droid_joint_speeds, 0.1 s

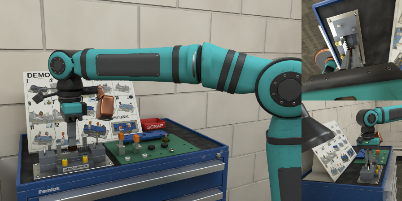R joints -34 4 88 0 89 134, 588 352 69, 0 0 -100, 98 -19 0, 7. Camera -133 594 323, 79 -58 -18, -59 -81 1

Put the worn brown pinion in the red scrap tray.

[0.15, -0.05, -0.23, 0.00, 0.29, 0.11, 1.00]
